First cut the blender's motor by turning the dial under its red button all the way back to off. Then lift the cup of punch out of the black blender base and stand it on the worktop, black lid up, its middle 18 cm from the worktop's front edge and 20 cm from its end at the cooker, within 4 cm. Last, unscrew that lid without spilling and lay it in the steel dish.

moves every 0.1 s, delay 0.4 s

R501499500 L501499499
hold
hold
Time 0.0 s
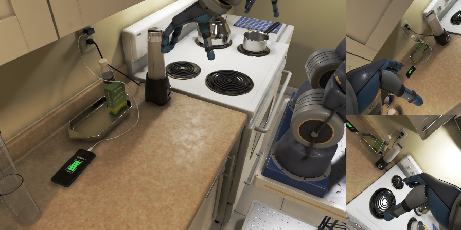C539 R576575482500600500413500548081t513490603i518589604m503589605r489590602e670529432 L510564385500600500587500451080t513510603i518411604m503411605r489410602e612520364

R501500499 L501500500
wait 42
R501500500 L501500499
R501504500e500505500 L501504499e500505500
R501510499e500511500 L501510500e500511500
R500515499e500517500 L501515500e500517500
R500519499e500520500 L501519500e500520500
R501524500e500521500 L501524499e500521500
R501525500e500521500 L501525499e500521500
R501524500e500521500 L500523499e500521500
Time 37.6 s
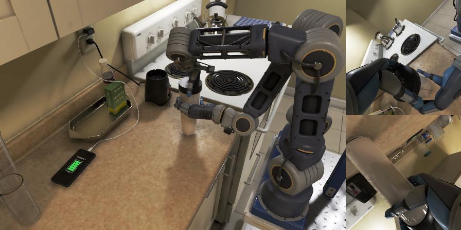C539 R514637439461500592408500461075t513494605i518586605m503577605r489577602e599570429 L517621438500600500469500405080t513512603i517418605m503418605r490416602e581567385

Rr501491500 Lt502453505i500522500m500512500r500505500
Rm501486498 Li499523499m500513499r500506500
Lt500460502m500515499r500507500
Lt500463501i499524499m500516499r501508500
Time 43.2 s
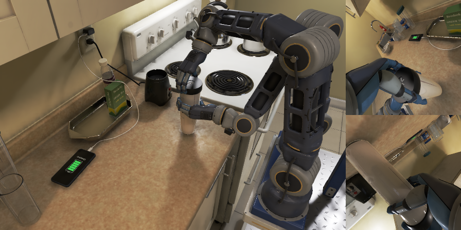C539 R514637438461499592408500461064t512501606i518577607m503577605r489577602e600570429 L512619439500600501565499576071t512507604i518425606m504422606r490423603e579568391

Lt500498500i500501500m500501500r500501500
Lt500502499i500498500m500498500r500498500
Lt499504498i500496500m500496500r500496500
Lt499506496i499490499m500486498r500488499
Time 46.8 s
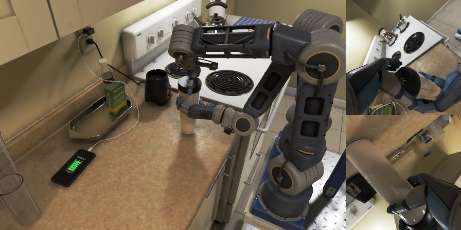C539 R514637439461500592408500461064t513501606i518577607m504577606r490577603e600570429 L517618438501600501473501404080t512518600i518404600m504403601r490403599e582567384

L500499501
L499499502t500496502i500503502
L500499502500499500500i500503502m500505502r500505501
Lt500499501i500503502m500505502r500504501
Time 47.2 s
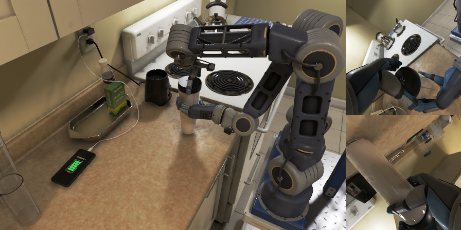C539 R514637439461500592408500461064t513501606i518577607m504577606r490577603e600570429 L517619438500600500469500405080t512518600i518404600m504403601r490403599e581567385

L501499500500499500500t500497502i500504502m500505501r500506501
L501499500t500496502i500504502m500504501r500506500
Lt500495502m500505500
L501499500500499500500t500495502i500503501m500505500r500505500
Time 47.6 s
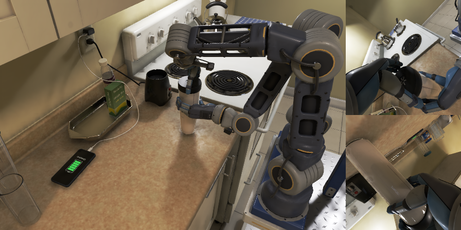C539 R514637439461500592408500461064t513501606i518577607m504577606r490577603e600570429 L516619439500600500470500405080t512513602i518408602m503408604r489410602e581567385

Lt501500500i500504501m500505500r500505500
Lt500501500i500505501m500505500r500506500
L501499500500498500500i500505500m500505500r500505500
L500499500500493500500i500504500m500505500r500505500
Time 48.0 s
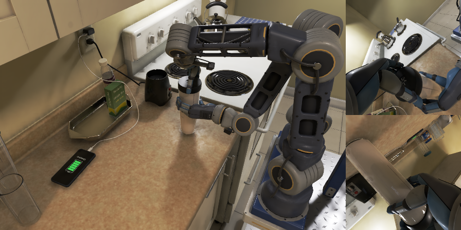C539 R514637439461500592408500461064t513501606i518577607m504577606r490577603e600570429 L516618439500600500471500404080t512511603i518412605m503414605r489417602e581567385

L500499500500487500500i500503499m500499500r500500501
Rt500533498i500488501m500484499r500492500 L500499501500479500500i500504500m500499500
L500499501500473500500i500504500r500499500
L500498501500468500500i500506500r500499500
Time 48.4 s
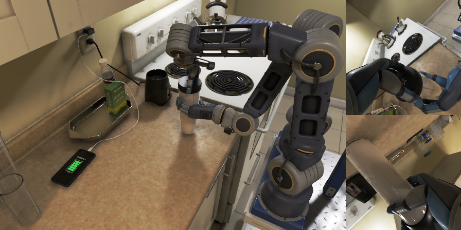C539 R514637439461500592408500461064t513501606i518577607m504577606r490577603e600570429 L516618439500600500473500404080t512511603i518418606m503419605r489422602e581567385

L499498501500464501500t501486503i499507500m500504500r500501500
L498498501500463501500t501470504i499516500m500509500r500503500
L498498500500462500500t502458501i498522499m500512499r500505500
L498498500500462500500t501461500i498524498m500512499r500505500
